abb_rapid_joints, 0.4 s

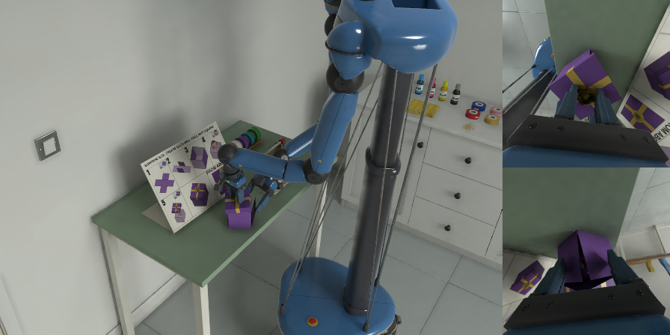R joints -38 -14 84 30 -23 -38, 376 67 62, 48 62 -62, -79 61 0, 76. L joints -10 4 94 10 -102 -116, 427 115 127, -12 -15 -98, 79 -62 0, 32. Torso joints 839. Base. Camera 217 1659 1356, 8 -82 -57, -99 -11 1
T_ROB_R: MoveAbsJ [-37.6,-13.7,84.2,30.5,-22.6,-37.7], vmax, fine, tool0;
T_ROB_R: g_MoveTo 75.7;
T_ROB_L: MoveAbsJ [-10.4,3.5,93.9,9.8,-102.4,-116.0], vmax, fine, tool0;
T_ROB_L: g_MoveTo 32.3;
Set_torso [838.6];
Set_base [0.0,0.0,0.0];

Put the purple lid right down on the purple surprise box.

T_ROB_R: MoveAbsJ [-37.6,-13.1,83.9,30.3,-22.8,-37.5], vmax, fine, tool0;
T_ROB_L: MoveAbsJ [-11.6,3.0,94.6,9.4,-102.1,-114.8], vmax, fine, tool0;
T_ROB_L: g_MoveTo 26.5;
Set_base [-0.2,0.0,0.0];
